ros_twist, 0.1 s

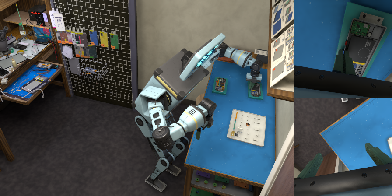R 389 -212 1057, 0 0 -100, 0 100 0, 110. L 390 603 890, 0 0 -100, 91 42 0, 3. Base. Camera 850 -1358 2329, -47 60 -65, 79 61 0

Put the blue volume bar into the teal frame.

right_twist: {linear: {x: 0.000, y: 0.000, z: 0.000}, angular: {x: 0.00, y: 0.00, z: 0.00}}
right_gripper: {position: 0.110}
left_twist: {linear: {x: -0.002, y: -0.002, z: -0.005}, angular: {x: 0.00, y: 0.00, z: 0.00}}
left_gripper: {position: 0.004}
cmd_vel: {linear: {x: 0.000, y: 0.000}, angular: {z: 0.00}}
